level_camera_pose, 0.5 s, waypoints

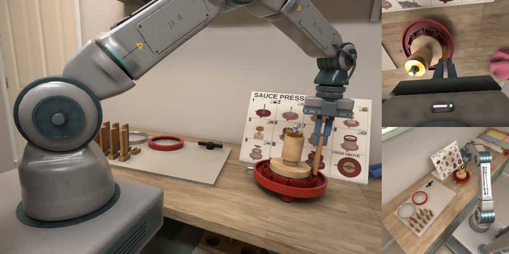R 373 178 610, 0 100 0, 92 0 -38, 9. Base. Camera 344, 1 24 97, 100 -4 0
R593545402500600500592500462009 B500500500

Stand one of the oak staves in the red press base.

R593547403500600500592500462000
